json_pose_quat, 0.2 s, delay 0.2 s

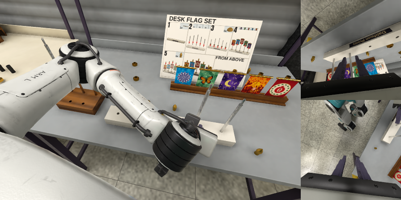R 300 -362 268, 0 1 -100, 87 50 0, 38. L 429 12 84, 70 -9 -71, 13 99 0, 36. Base. Head 25 48. Camera 141 33 487, 61 28 -74, 42 -91 0
{"right": {"position": [0.300, -0.362, 0.268], "rotation": [0.001, -0.502, -0.865, -0.003], "gripper": 0.038}, "left": {"position": [0.429, 0.012, 0.084], "rotation": [0.380, 0.058, 0.923, -0.026], "gripper": 0.036}, "base": [0.000, 0.000, 0.000], "head": [0.436, 0.836]}

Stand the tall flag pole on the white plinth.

{"right": {"position": [0.300, -0.361, 0.268]}, "left": {"position": [0.448, 0.090, 0.105], "rotation": [0.378, 0.103, 0.919, -0.040]}, "head": [0.433, 0.835]}
